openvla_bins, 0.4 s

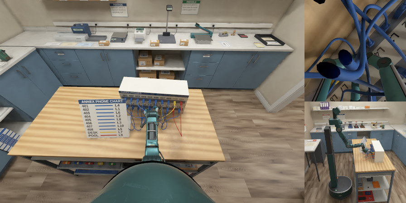R -17 71 927, -11 -34 93, -17 -92 -36, 26, tips 0 -9 153, 12 7 152, -35 20 152. Base. Head 0 50. Camera 826, 0 -65 -76

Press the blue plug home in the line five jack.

130 128 128 128 128 128 19 128 128 128 128 128 128 128 128 128 128 128 128 128 128
